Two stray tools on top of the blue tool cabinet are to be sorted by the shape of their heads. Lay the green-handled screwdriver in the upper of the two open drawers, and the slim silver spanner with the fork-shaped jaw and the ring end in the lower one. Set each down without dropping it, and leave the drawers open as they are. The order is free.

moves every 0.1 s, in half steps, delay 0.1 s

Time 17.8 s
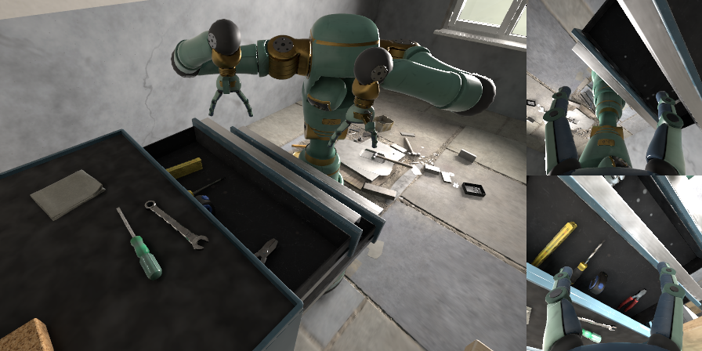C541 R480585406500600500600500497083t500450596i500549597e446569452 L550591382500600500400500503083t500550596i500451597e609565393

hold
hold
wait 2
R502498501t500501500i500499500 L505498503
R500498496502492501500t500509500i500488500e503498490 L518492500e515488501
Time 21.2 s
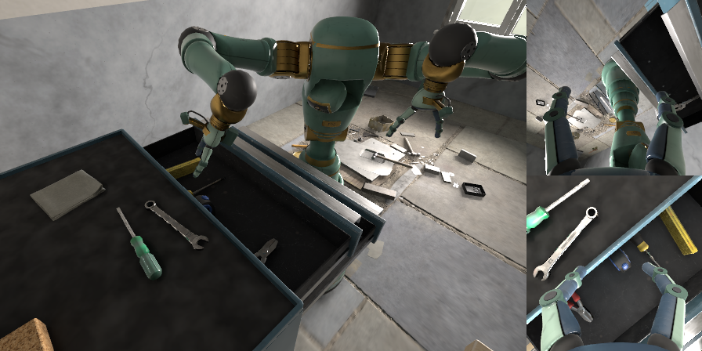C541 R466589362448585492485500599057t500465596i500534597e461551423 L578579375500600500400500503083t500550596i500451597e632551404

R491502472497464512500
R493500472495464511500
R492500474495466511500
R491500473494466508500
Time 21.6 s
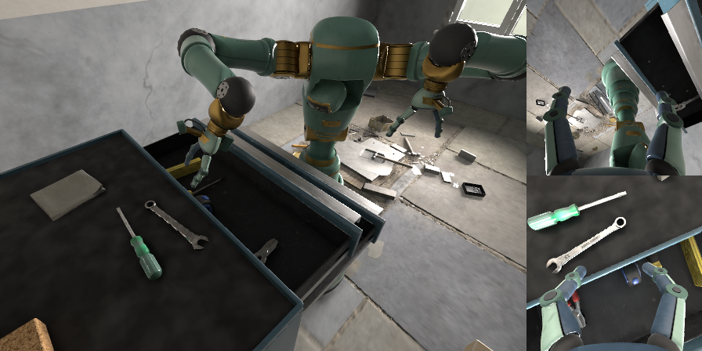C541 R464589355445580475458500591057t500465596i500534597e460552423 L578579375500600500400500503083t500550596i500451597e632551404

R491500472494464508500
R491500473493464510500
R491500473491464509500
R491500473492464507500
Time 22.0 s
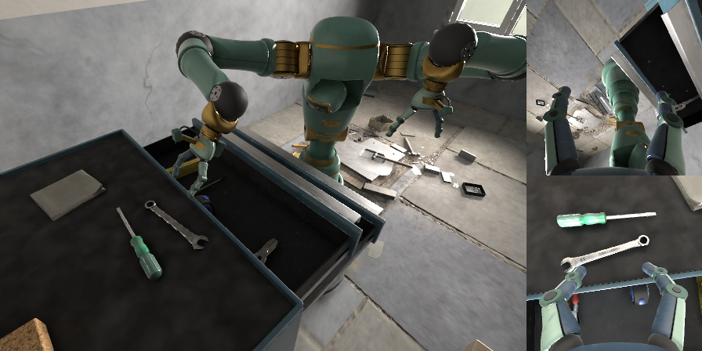C541 R462589348449575457436500577057t500465596i500534597e459554425 L578579375500600500400500503083t500550596i500451597e632551404

R491500473490464506500
R491500473490464506500
R493500472490464506500
R491500472488466506500
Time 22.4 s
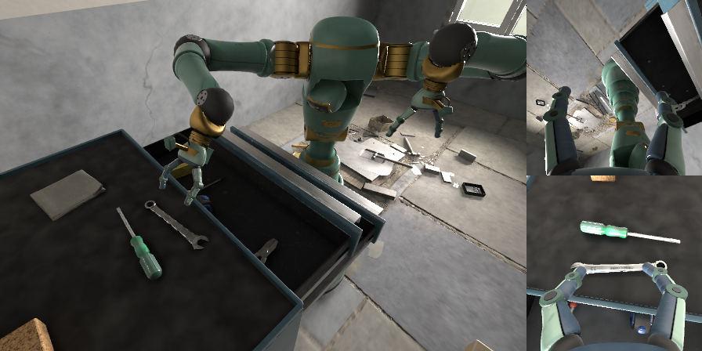C541 R459590341459569440417500556057t500465596i500534597e456557427 L578579376500600500400500503083t500550596i500451597e632551404

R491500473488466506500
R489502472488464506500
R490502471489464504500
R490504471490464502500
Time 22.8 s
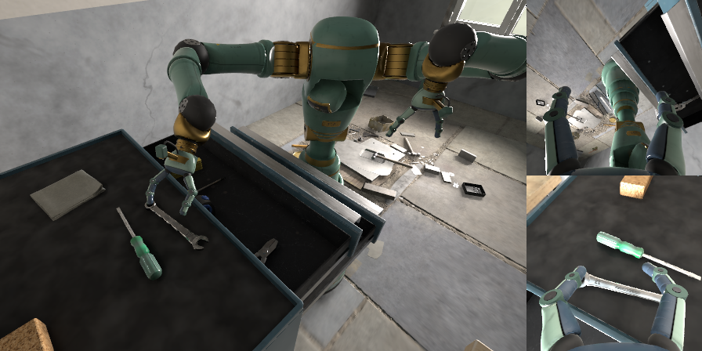C541 R457590334475562425405500532057t500465596i500534597e455559429 L578579375500600500400500503083t500550596i500451597e632551404

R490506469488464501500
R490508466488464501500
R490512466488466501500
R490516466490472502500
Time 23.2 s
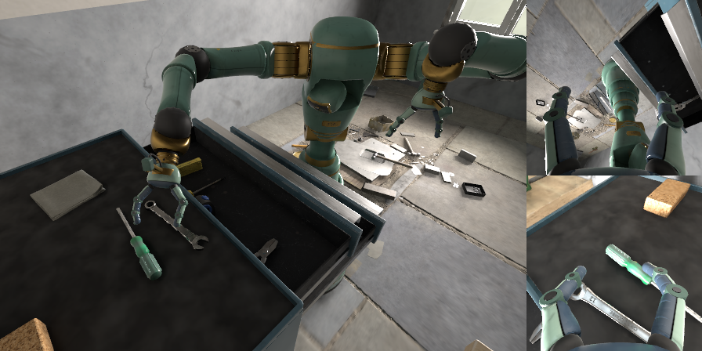C541 R455592326496555417400501506057t500465596i500534597e456563426 L578579376500600500400500503083t500550596i500451597e632551404

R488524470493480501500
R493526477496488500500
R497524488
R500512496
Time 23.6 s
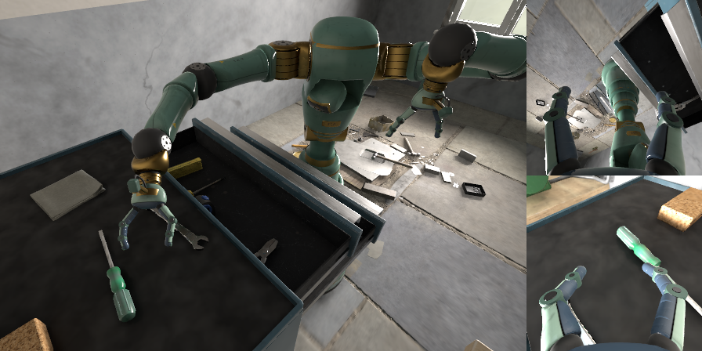C541 R452597319509551414400500490057t500465596i500534597e461570419 L578579375500600500400500503083t500550596i500451597e632551404

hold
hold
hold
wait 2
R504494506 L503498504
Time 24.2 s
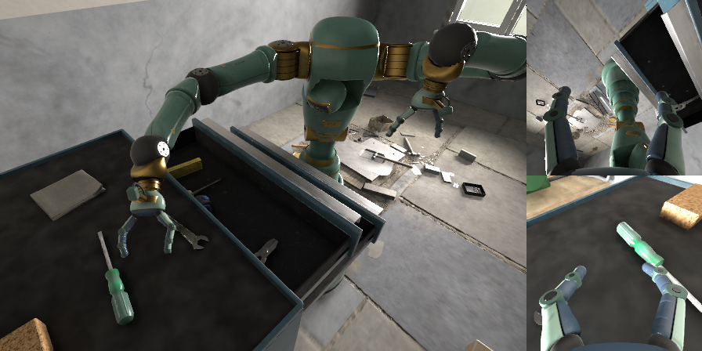C541 R452599318509551414401500490057t500465596i500534597e462572417 L578579375500600500400500503083t500550596i500451597e632551404

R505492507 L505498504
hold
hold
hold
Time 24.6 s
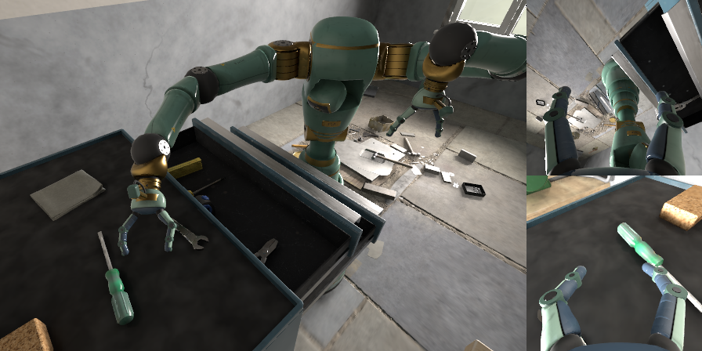C541 R452599319509551414401500490057t500465596i500534597e461571418 L578579376500600500400500503083t500550596i500451597e632551405

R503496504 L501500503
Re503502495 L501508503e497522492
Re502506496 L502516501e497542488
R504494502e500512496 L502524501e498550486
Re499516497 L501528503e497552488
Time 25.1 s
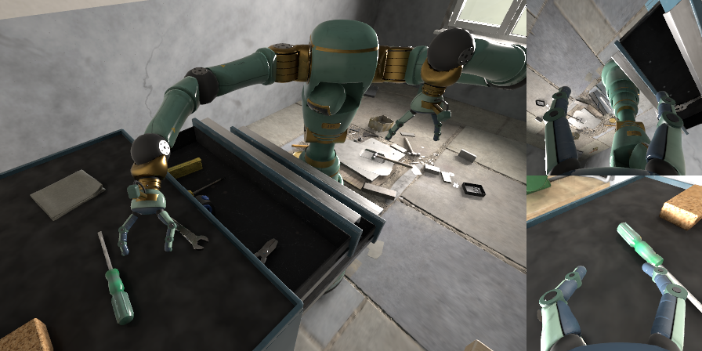C541 R452599318509551414401500490057t500465596i500534597e461572418 L578582375500600500400500503083t500550596i500451597e632556403

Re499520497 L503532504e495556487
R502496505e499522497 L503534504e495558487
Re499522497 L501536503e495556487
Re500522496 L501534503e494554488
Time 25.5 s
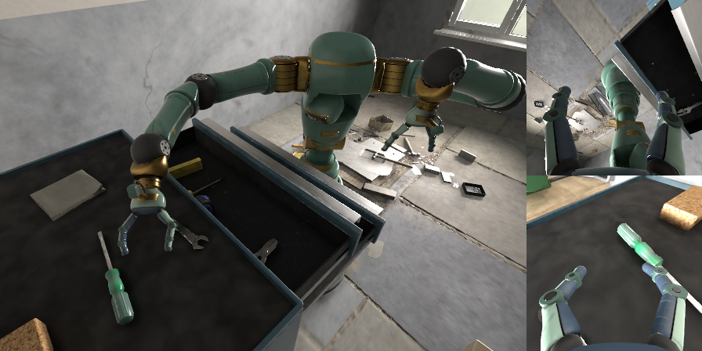C541 R452598319509551414401500490057t500465596i500534597e460576418 L578590376500600500400500503083t500550596i500451597e632567401

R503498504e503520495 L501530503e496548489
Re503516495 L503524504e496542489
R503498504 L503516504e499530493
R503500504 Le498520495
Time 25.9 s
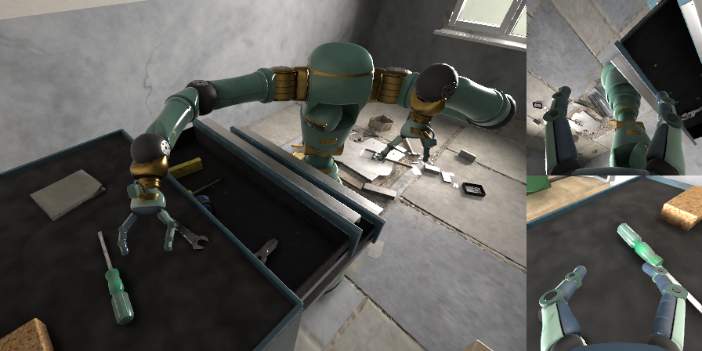C541 R452598319509551414401500490057t500465596i500534597e460580418 L578596376500600500400500503083t500550596i500451597e631578399

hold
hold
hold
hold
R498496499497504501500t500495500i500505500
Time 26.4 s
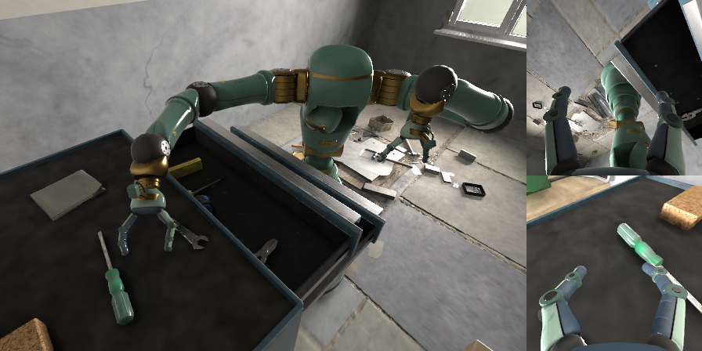C541 R452598319509551414401500490057t500465596i500534597e460581418 L578596376500600500400500503083t500550596i500451597e631580398

R493494492494512504500t500490500i500510500
R486492487491518505500
R482492482490522506500t500495500
R478496481489526508500
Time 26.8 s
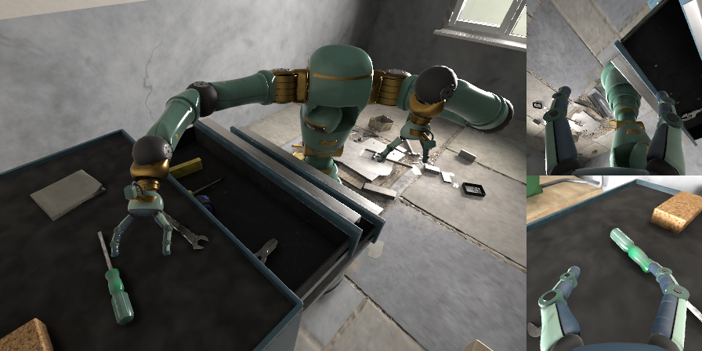C541 R450598316501547412400498497074t500457596i500542597e460580417 L578596376500600500400500503083t500550596i500451597e631580398

R478498481489526508500
R481502484490522506500
R487504489493516505500
R492502494496510505500
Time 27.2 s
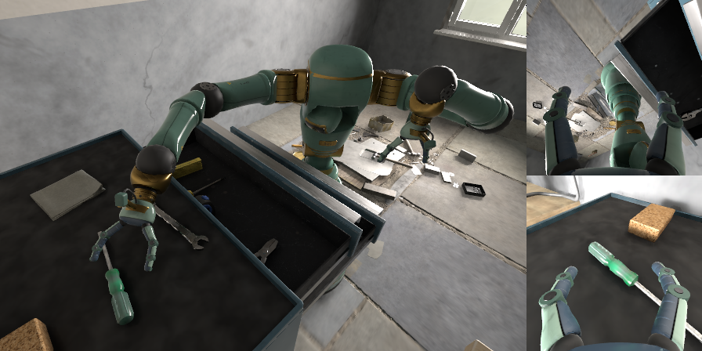C541 R444598312483540410402493516077t500456596i500543597e464579413 L578596376500600500400500503083t500550596i500451597e631580398

R495500497496508503500
R500498500
hold
hold
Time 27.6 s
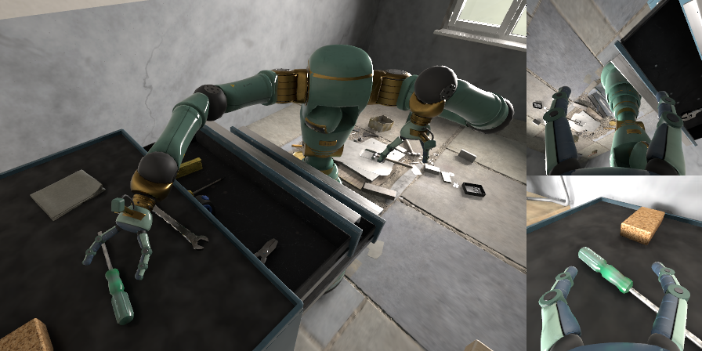C541 R442598310476538410403492522077t500456596i500543597e466579411 L578596376500600500400500503083t500550596i500451597e631580398

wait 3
R504500506
hold
R504500506
hold
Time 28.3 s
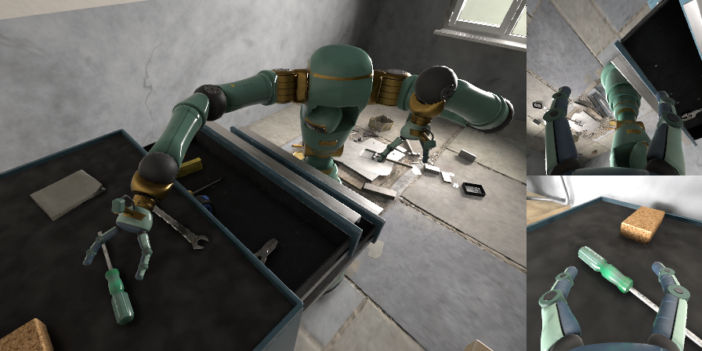C541 R442598310476538410403491522077t500456596i500543597e466579411 L578596376500600500400500503083t500550596i500451597e631580398

hold
R502514496t500505500i500495500
R501530489499498502500t500506500
R503532490i500495500
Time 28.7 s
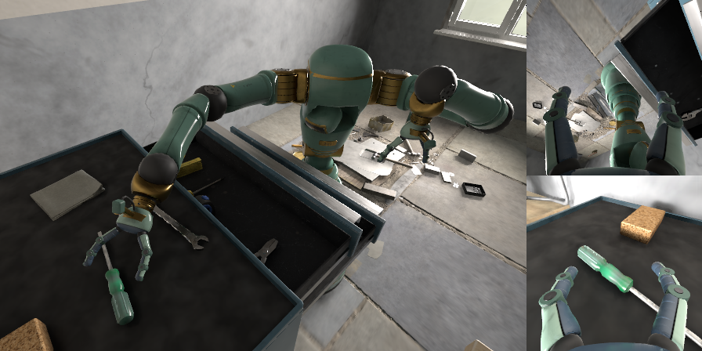C541 R442600309476538410403492522075t500457596i500543597e467580410 L578596376500600500400500503083t500550596i500451597e631580398

R503526499t500503500i500495500
R505512504t500502500i500494500
R504502506i500494500
Rt500502500i500494500
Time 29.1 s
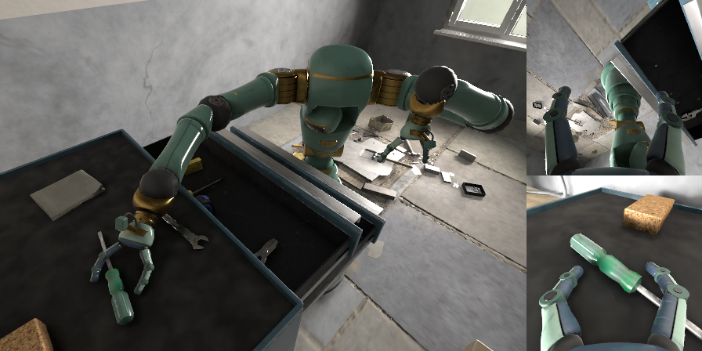C541 R442606307477537410403491521063t500462596i500536597e469585407 L578596376500600500400500503083t500550596i500451597e631580398

Rt500503500i500494500
Rt500503500i500495500
Rt500503500i500495500
Rt500503500i500495500
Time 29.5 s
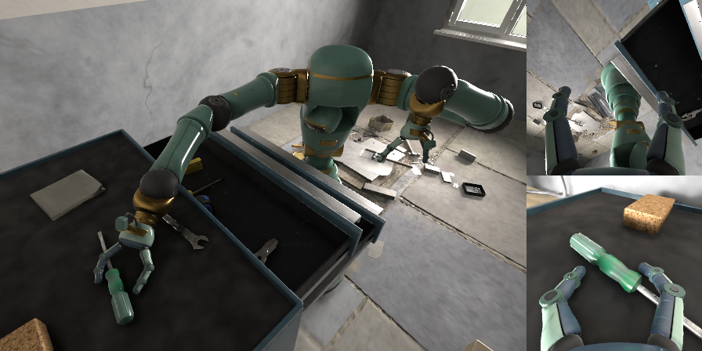C541 R442606307477537410403491521052t500466596i500529597e469585407 L578596376500600500400500503083t500550596i500451597e631580398

Rt500504500i500495500
Rt500504500i500495500
Rt500504500i500495500
Rt500503500i500495500
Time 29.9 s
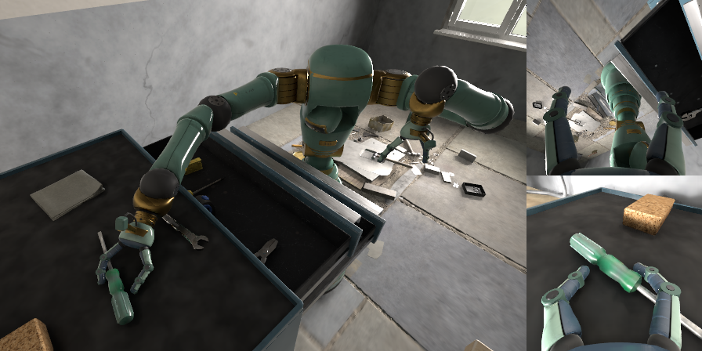C541 R442606307477537410403491521043t500470596i500524597e469585407 L578596376500600500400500503083t500550596i500451597e631580398

Rt500504500i500495500
Rt500505500i500495500
Rt500505500i500495500
Rt500505500i500495500
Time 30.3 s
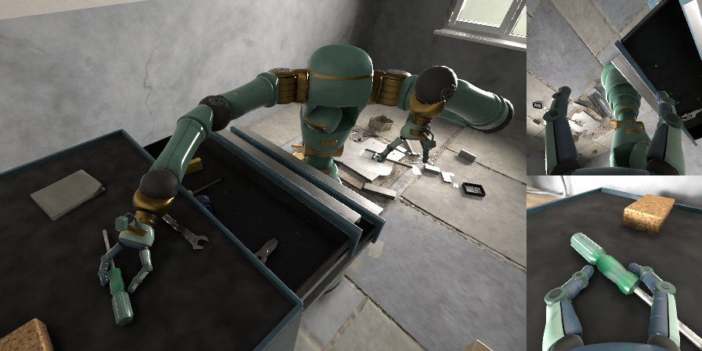C541 R442606307477537410403491521034t500474596i500519597e469585407 L578596376500600500400500503083t500550596i500451597e631580398

Rt500505500i500495500
Rt500505500i500495500
Rt500505500i500495500
Rt500504499i500494498
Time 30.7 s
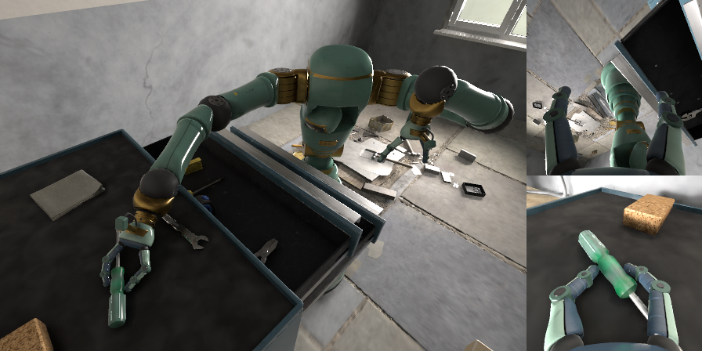C541 R442606307477537410403491521023t500480596i500514597e469585407 L578596376500600500400500503083t500550596i500451597e631580398

Rt500511496i500483492
Rt500518492i500474484
Rt500519492i500474484
Rt500520491
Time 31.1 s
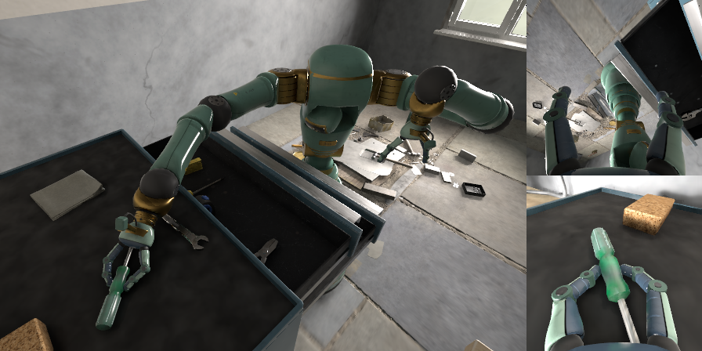C541 R442606307477537410403491521016t500482596i500509595e469585407 L578596376500600500400500503083t500550596i500451597e631580398

Rt500521491i500477486
hold
hold
hold
R505496504
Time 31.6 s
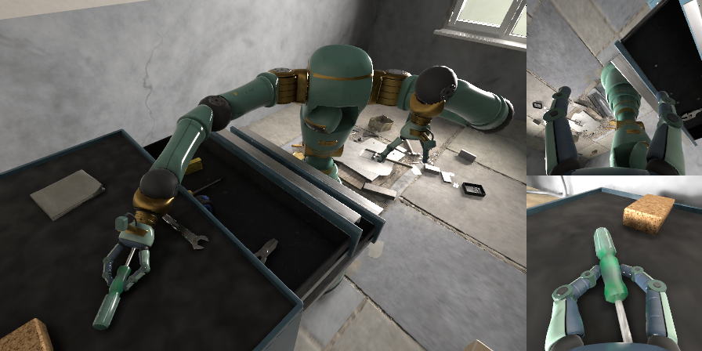C541 R442606307477537410403491521015t500483596i500509595e469585407 L578596376500600500400500503083t500550596i500451597e631580398

hold
hold
hold
R506484510
R510468516
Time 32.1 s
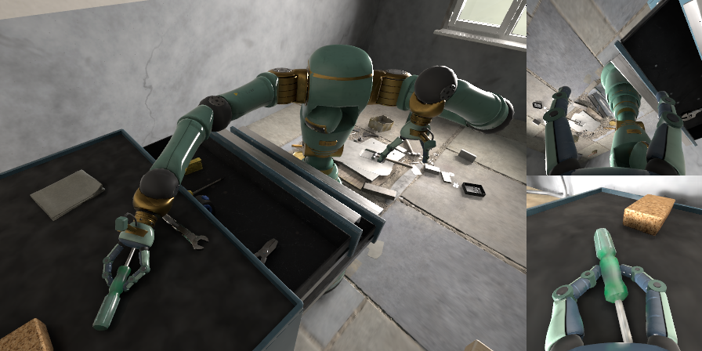C541 R442606307477537410403491521015t500483596i500509595e469585407 L578596376500600500400500503083t500550596i500451597e631580398

R519452529500494500500e476458526
R532444544501488498500 Le497508496
R550456562502480496500
R567474574504470497500
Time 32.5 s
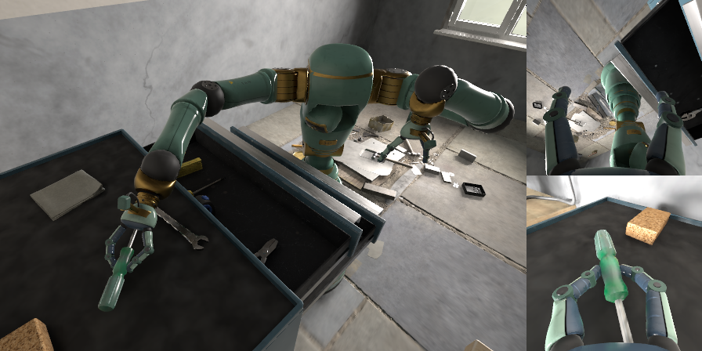C541 R445597312481538409402491517015t500483596i500509595e463577414 L578596376500600500400500503083t500550596i500451597e631580398

R573484579504464497500e454492573
R575494580504462495500
R576498578506462496500
R577498576505462498500
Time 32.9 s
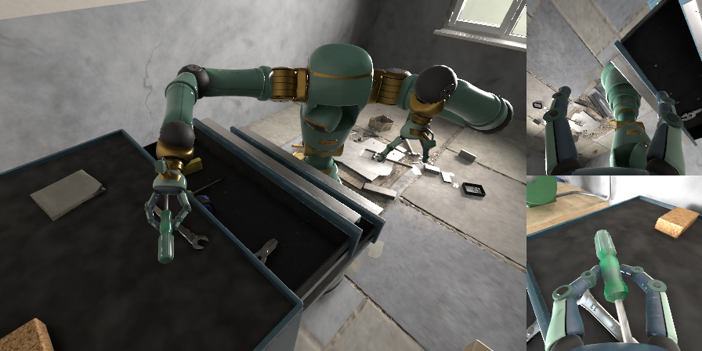C541 R462593330508541409401495489015t500483596i500509595e451576434 L578596376500600500400500503083t500550596i500451597e631580398

R575496576505462498500
R574498577505462498500
R574496577505462498500
R575498576507462499500
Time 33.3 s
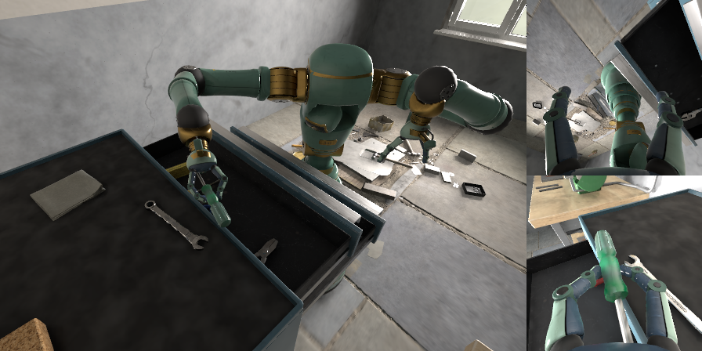C541 R477593345530544415407497465015t500483596i500509595e448580443 L578596376500600500400500503083t500550596i500451597e630580398

R575504576506462501500i500477487
R571516574504464500500
R558544559504472500500
R542574542504480500500
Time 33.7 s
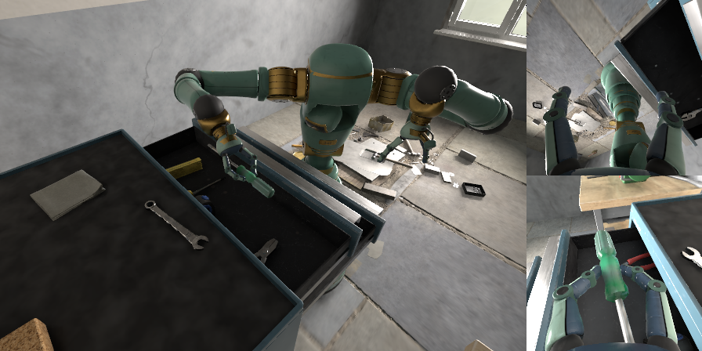C541 R493595361552547429420499440015t500484596i500509595e446584449 L578596376500600500400500503083t500550596i500451597e630580398

R522594524503488499500
R507598508
R501584503
R501568503
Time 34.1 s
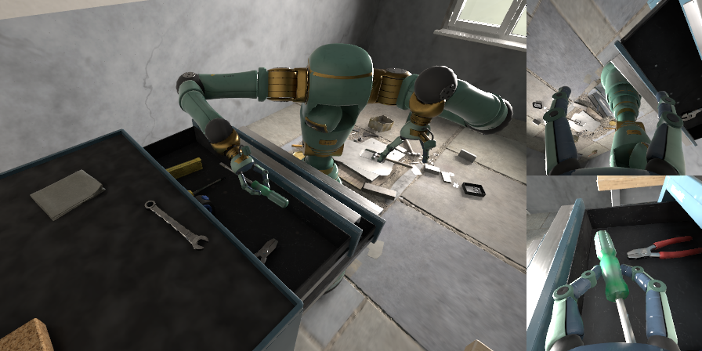C541 R499614366559548435426500432015t500484596i500510595e446588451 L578596376500600500400500503083t500550596i500451597e630580398

R503546504
R503526504
R501512503
hold
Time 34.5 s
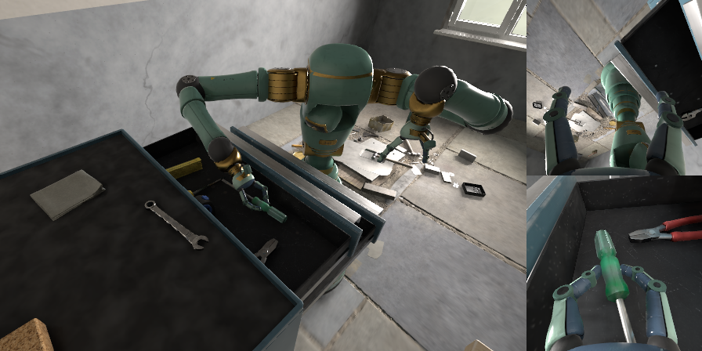C541 R498626367559548435426500433015t500484596i500510595e446589450 L578596376500600500400500503083t500550596i500451597e630580398

R502498501
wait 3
R502496501
hold
R502498501
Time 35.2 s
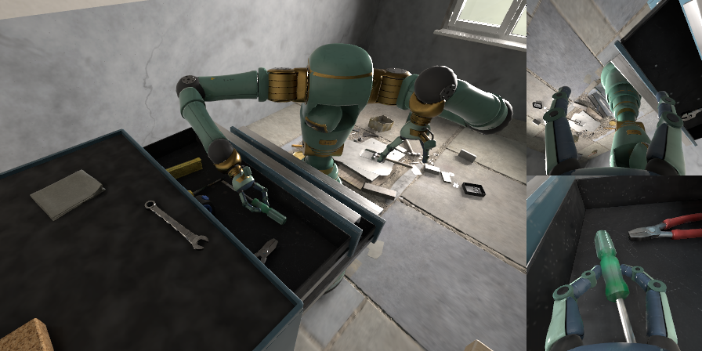C541 R498626366559548435426500433015t500484596i500510595e446589449 L578596376500600500400500503083t500550596i500451597e630580398

R502498501
hold
hold
R501500503
R501504503
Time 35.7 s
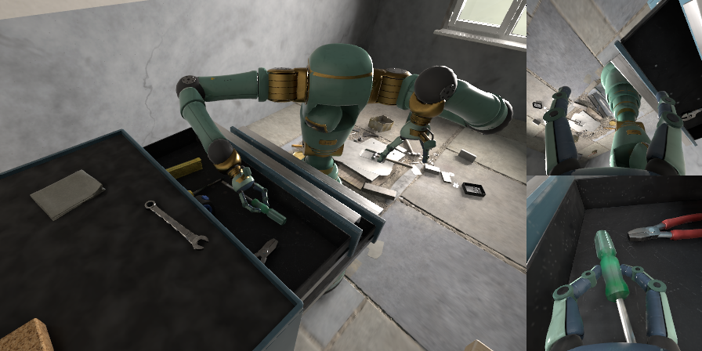C541 R498626366559548435426500433015t500484596i500510595e446589449 L578596376500600500400500503083t500550596i500451597e630580398

R502508501
R504510502499500502500
R503510504
R501508503
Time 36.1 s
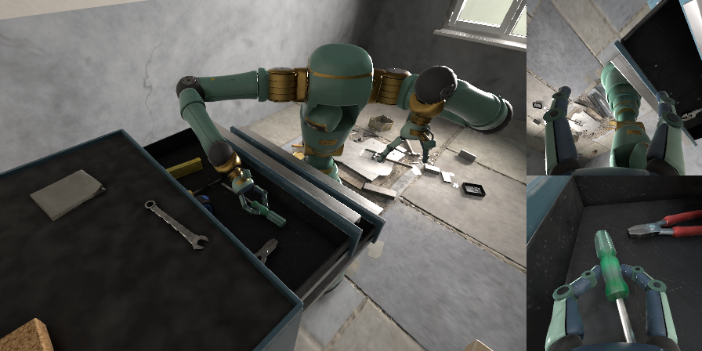C541 R498628366559548435426500433015t500484596i500510595e446589448 L578596376500600500400500503083t500550596i500451597e630580398

R502508501
R502508501
R503508504
R503508504
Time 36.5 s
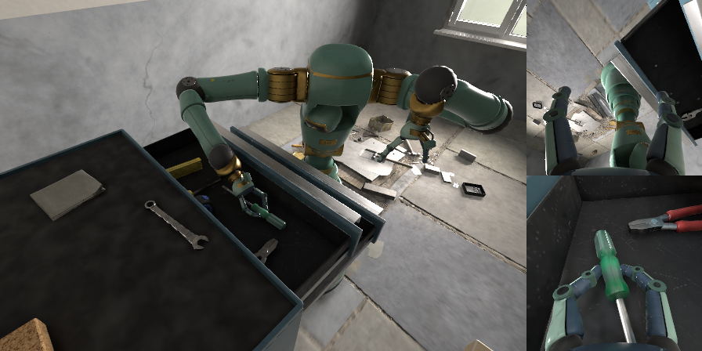C541 R498631366559548435426500433015t500484596i500510596e446590448 L578596376500600500400500503083t500550596i500451597e630580398

R501510503
R502510501
R504508502
R501496503
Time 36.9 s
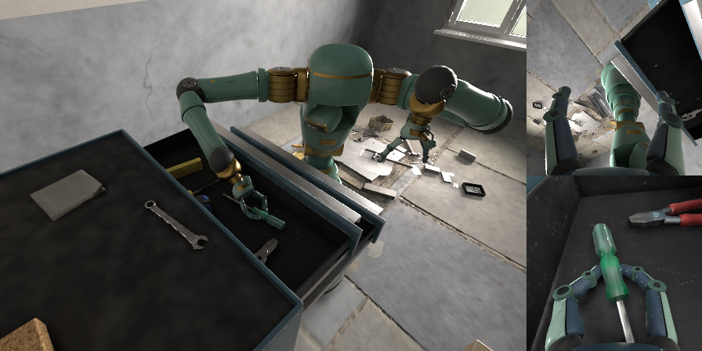C541 R498633366559548435426500433015t500484596i500510595e446590447 L578596376500600500400500503083t500550596i500451597e630580398

R501496503
hold
hold
hold
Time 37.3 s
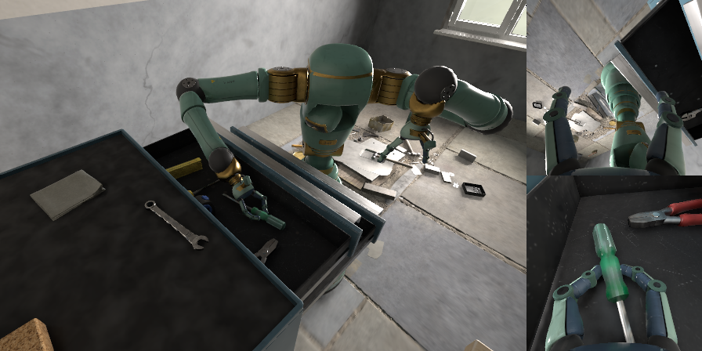C541 R498633366559548435426500433015t500484596i500510596e446590447 L578596376500600500400500503083t500550596i500451597e630581398

hold
Rt500518491i500476487
Rt500515495i500482493
Rt500499503i500500503
R504498502t500480504i500523504
Rt500470501i500533501
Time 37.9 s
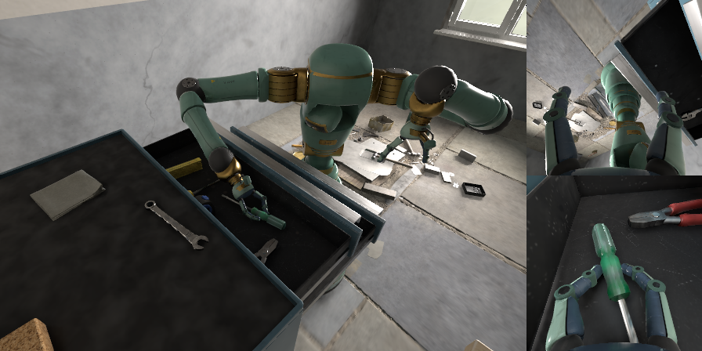C541 R498633366559548435426500433019t500482598i500512598e446590447 L578596376500600500400500503083t500550596i500451597e630580398

Rt500473498i500535498
hold
Rt500492498i500511497
hold
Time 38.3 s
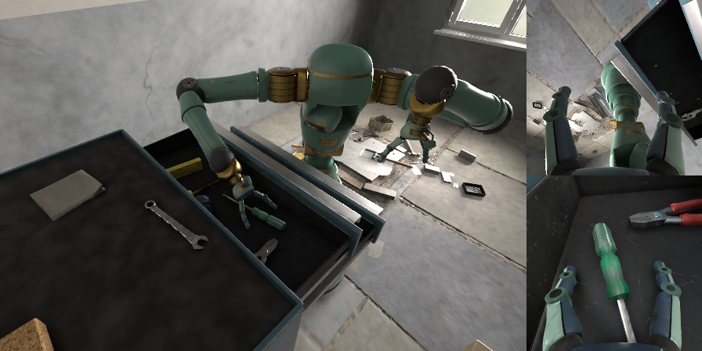C541 R498633366559548435426500433083t500453597i500547598e446590447 L578596376500600500400500503083t500550596i500451597e630580398

hold
R501486503t500508499i500490497 L519498502e514494509
R501472503t500513496i500488496e499492497 L537498502e530486521
R503452504i500489494e498496508 L548500501e536484526
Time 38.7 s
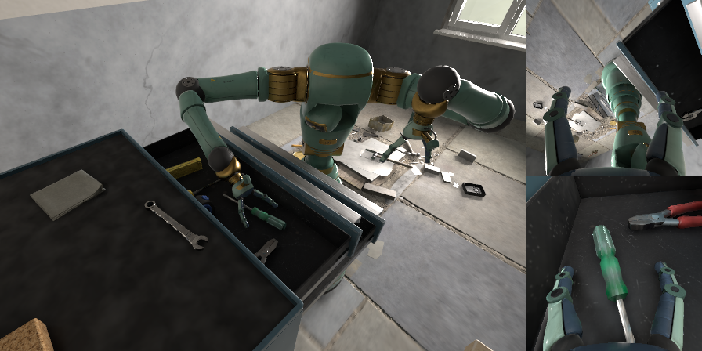C541 R498630366559548435426500432072t500457596i500540596e446589448 L582596376500600500400500503083t500550596i500451597e634579400

R503434504t500509492i500488489 L549500499e535486530
R502414501t500513490i500489491 L538498500e526488524
R502400501t500512492i500490493 L526498501e515494514
R498396499502500501500t500509495i500490497 L514498502
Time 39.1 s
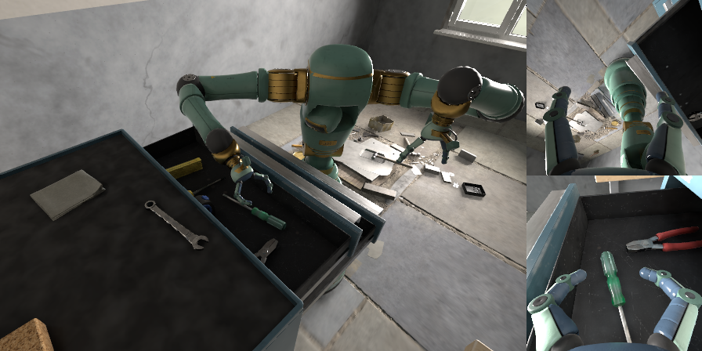C541 R498616366559548435426500433046t500471587i500527586e446589451 L589596375500600500400500503083t500550596i500451597e639577405

R489400495505500504500t500508498i500497499
R467418480513500511500t500506500i500495500
R444440464518500518500
R428468455523500522500
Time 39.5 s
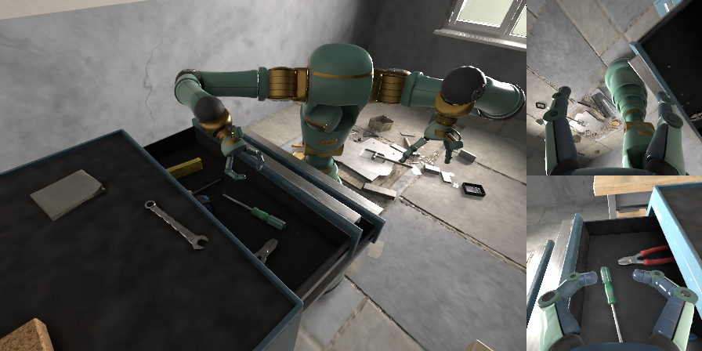C541 R492597362556556439426500433031t500480584i500521585e446584448 L590596375500600500400500503083t500550596i500451597e641576406

R423490452525502523500
R422502450526502524500
R420504449526502525500
R421510447524502525500e545464420
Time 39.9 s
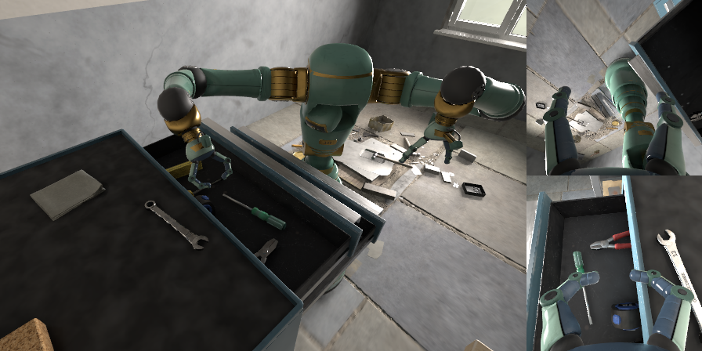C541 R473595350542578453426500433027t500481585i500519585e452576432 L590596375500600500400500503083t500550596i500451597e641576406

R427516449523502522500
R444522455517502515500
R462530464509502509500
R478530476
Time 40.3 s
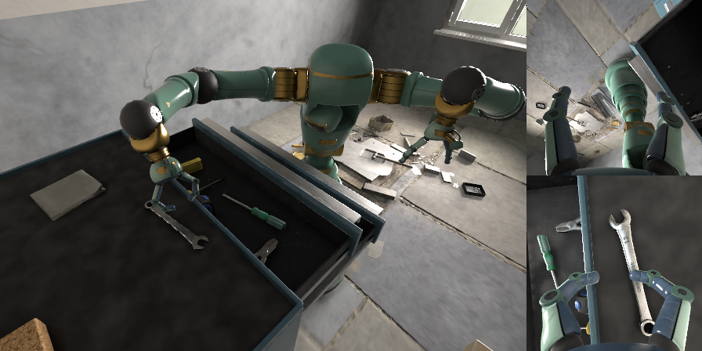C541 R461600341533587464425501434027t500481585i500519585e460572419 L590596375500600500400500503083t500550596i500451597e641576406

R491524487501500503500
R497512496
hold
hold
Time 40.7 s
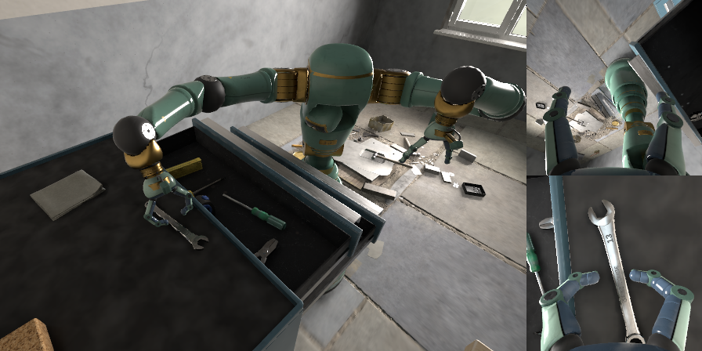C541 R458604338532588464425500434027t500481585i500519585e465575413 L590596375500600500400500503083t500550596i500451597e641576406

hold
R497506501498500499500
R494516499
R496518500
R499514502
